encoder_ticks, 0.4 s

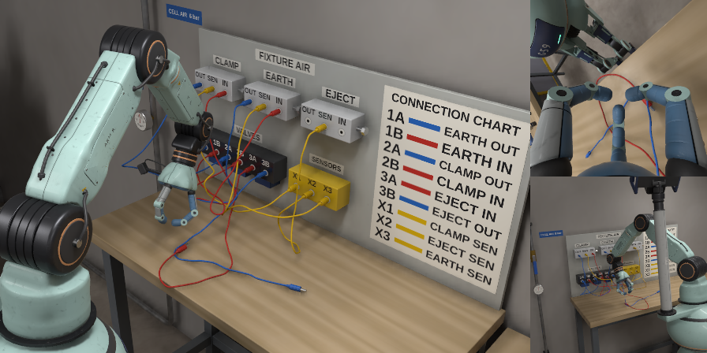R joints -23 40 93 2 72 4, 353 180 99, -52 -14 -84, 80 27 -54, 21, tips 0 -18 133, 16 10 132, -16 10 132. Torso joints 280. Base. Camera -397 -860 880, 64 61 -46, 69 -72 0
1787,2507,3103,2069,2871,2096,21,0,-18,133,16,10,132,-16,10,132,280,0,0,2048

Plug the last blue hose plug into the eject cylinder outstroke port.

1817,2597,3062,2092,2855,2143,21,0,-18,133,17,10,133,-17,10,133,280,0,0,2048
